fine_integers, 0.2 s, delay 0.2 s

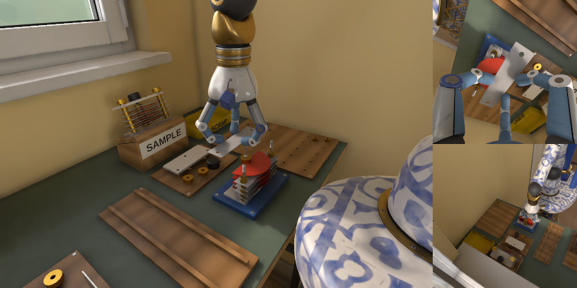R 397 -3 129, 1 1 -100, 100 -1 1, 39, tips 0 -28 133, 23 14 132, -23 14 132. Base. Camera 149 348 365, 56 -67 -49, -78 -62 -5
39706,-321,12920,22275,22128,210,3874,0,-2778,13256,2276,1440,13202,-2345,1417,13200,0,0,0

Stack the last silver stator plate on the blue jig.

36432,-3874,11021,22183,22219,6,3526,0,-2546,13164,2203,1308,13148,-2262,1236,13134,-20,3,0
